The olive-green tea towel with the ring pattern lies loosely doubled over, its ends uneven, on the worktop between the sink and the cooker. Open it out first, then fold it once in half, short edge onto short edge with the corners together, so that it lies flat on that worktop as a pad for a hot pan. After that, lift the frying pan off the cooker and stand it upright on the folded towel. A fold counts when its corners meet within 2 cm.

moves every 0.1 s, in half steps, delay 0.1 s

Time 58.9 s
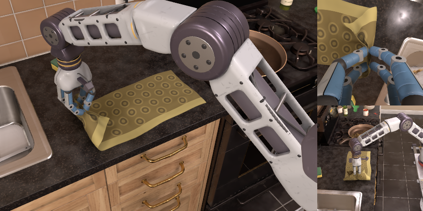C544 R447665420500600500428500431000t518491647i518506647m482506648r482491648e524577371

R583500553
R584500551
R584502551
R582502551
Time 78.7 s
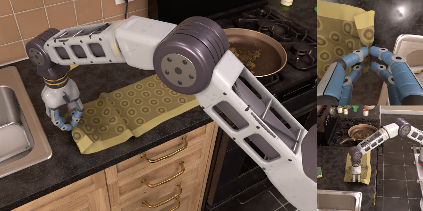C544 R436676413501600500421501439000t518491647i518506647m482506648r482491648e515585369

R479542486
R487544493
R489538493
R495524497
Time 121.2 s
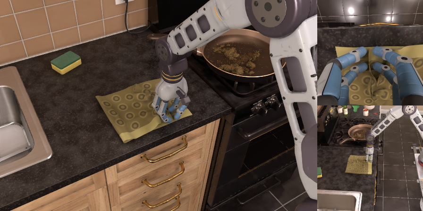C544 R512688434500600500413500451012t519486646i518514646m482514646r482486646e553562377

Rt500502500i500498500m500498500r500502500
Rt500505500i500495500m500495500r500505500
hold
Rt500505500i500495500m500495500r500505500
Rt500505500i500495500m500495500r500505500
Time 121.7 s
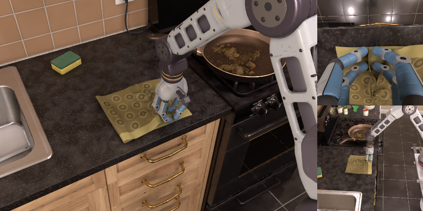C544 R512688434500600500413500451005t519489646i518511647m482512647r482488647e553562377

Rt500505500i500495500m500495500r500505500
Rt500505500i500495500m500495500r500505500
Rt500505500i500494500m500494500r500506500
Rt500506499i500494499m500493499r500507499
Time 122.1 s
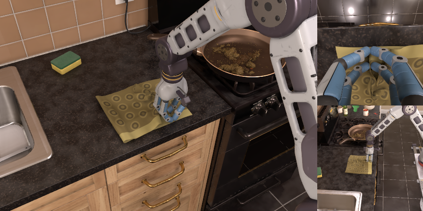C544 R512687434500600500413500451000t519494647i518507647m482508647r482492648e553562377

Rt500503499i500495498m500494498r500506498
Rt500517491i500476487m500475486r500525486
Rt500528482i500461472m500460471r500540471
Rt500534476i500454462m500453461r500547461
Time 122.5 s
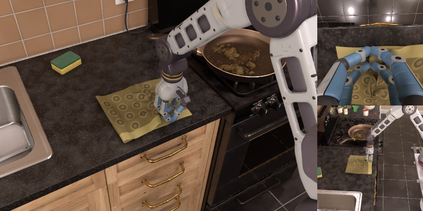C544 R512687434500600500413500450000t519496647i518506648m482507648r482493648e554562377

Rt500533476
Rm500455463r500546462
Rm500455463
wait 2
Rt500531477
hold
R502498501
R507494504
R514494508
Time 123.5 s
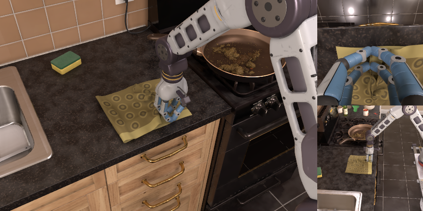C544 R512687434500600500413500451000t519498646i518506648m482505647r482493648e554562377

R518494509
R520496510
R520496510
R520500511
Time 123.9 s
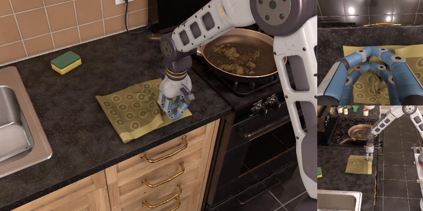C544 R516686436500600500413500451000t519498646i518506648m482506647r482493648e556561377

R520500510
R516500508
R509498504501500498500
R501500502
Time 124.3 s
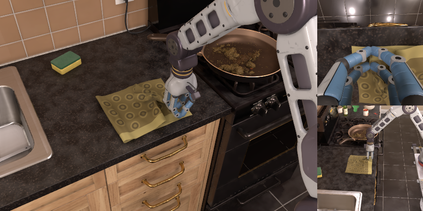C544 R519686437500600500413500451000t519498646i518506648m482506647r482493648e557561378

hold
hold
R507500504
R516502508
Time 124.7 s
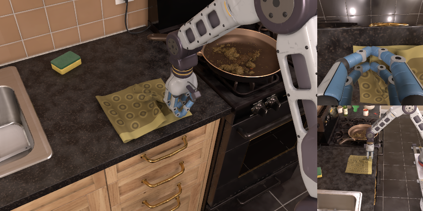C544 R519686438500600500413500451000t519498646i518506648m482506647r482493648e557561378

R522502510
R520502510
R518502511
R520502511
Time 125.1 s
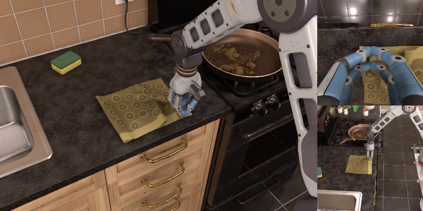C544 R523686439500600500413500450000t519498646i518506648m482506647r482493648e559561379

R520502511
R518502509
hold
R504500501
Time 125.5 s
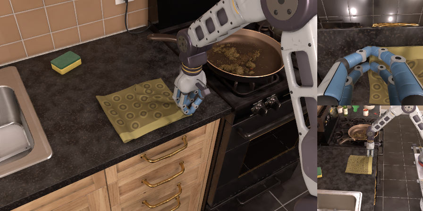C544 R527687442500600500413500450000t519498646i518506648m482506647r482493648e561561380

hold
hold
R502498501t500526482i500459469m500461470r500541469
Rt500500496i500487490m500488491r500513490
R501498502t500472501i500525499m500526500r500475499
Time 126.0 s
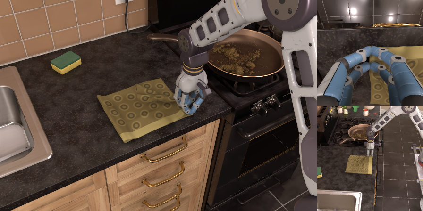C544 R528687442500600500413500450000t519496646i518506647m482506647r482493648e561561380

R499498502t500459501i500540500m500540500r500461499
R500496500i500540502m500545500r500456499
R500490500t500479499m500526499r500475499
R500476500m500509499r500491499
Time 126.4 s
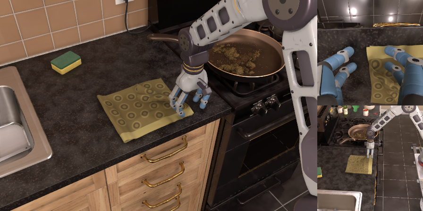C544 R527686442500600500413500451070t519456647i518542647m482546647r482454646e561561380

R499462502r500500501
R493456504500494500500m500498500r500501501
R483460510500488500500
R467470516500476500500m500499500r500501500
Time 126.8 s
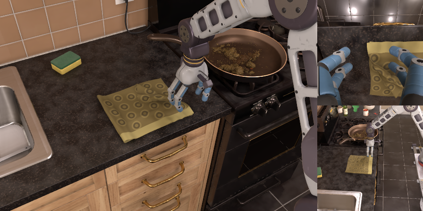C544 R527679443500600500414500448076t519454646i518545647m482547647r482453647e562559377

R458480520500468500500
R449486522498462499500
R446488523500460500500
R444492524500460500500
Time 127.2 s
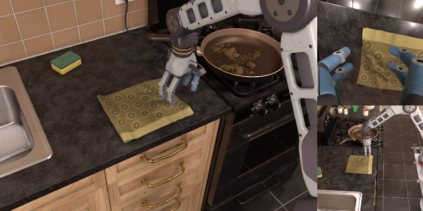C544 R518674447500600500429500430076t519454646i518545647m482546647r482454647e559560378

R442490524500460500500
R443490526500460500500
R444490524499462502500
R453490521499468502500
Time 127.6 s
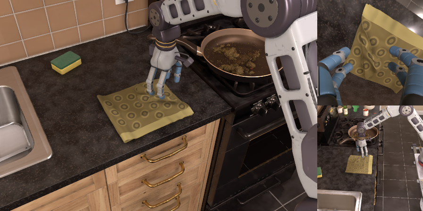C544 R504672452500600500454500411076t519454646i518545647m482546647r482454647e552566383

R463494515500474500500
R479494509502484501500
hold
R500498500
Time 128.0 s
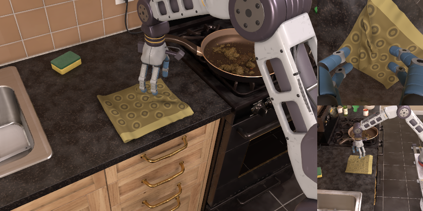C544 R499671455500600500466500406076t519454646i518545647m482546647r482454647e549569385

hold
R500502500t500502500i500499500m500498500r500501500
R498510499500492500500t500505500i500495500m500495500r500505500
R498520499500484500500t500508500i500492500m500491500r500508500
R496524499500482500500t500510500i500489500m500489500r500511500
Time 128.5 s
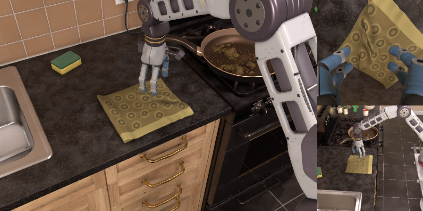C544 R499671455500600500467500405073t519456646i518544647m482545647r482455647e549569385

R496524501500482500500t500511500i500488500m500488500r500512500
R496524501500480500500t500512500i500488500m500488500r500512500
R496526499500480500500t500501500i500498500m500498500r500502500
R496524499500480500500t500509498i500486497m500486497r500514497
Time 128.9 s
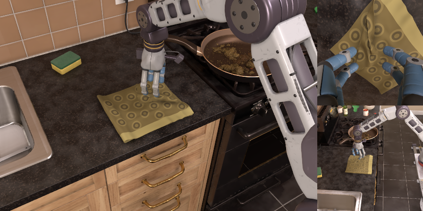C544 R498677454500600500482500402044t519470647i518530647m482530647r482469647e547571387

R496522501500482500500t500501500i500498500m500499500r500502500
R498514499500488500500t500504500i500496500m500496500r500505500
Rt500505499i500492498m500492498r500508498
R500500500t500517495i500475491m500475491r500525491
